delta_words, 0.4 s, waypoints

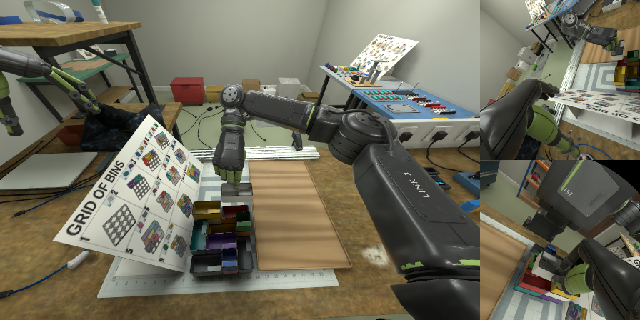R -10 355 275, -1 99 -16, -8 -16 -98, 0, tips 15 39 124, 17 52 126, 7 44 65, -10 42 57, -21 41 52. L -348 155 277, 0 100 0, -69 0 -72, 96, tips 15 12 123, 21 -106 124, 4 -106 125, -13 -107 122, -28 -104 102. Base. Camera 542, 0 69 72, 100 0 0

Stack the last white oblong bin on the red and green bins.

R left 4 down 55 away 2 ccw 1t501507497i501492497m500500500r500500500l500500500 L right 1 B500500500
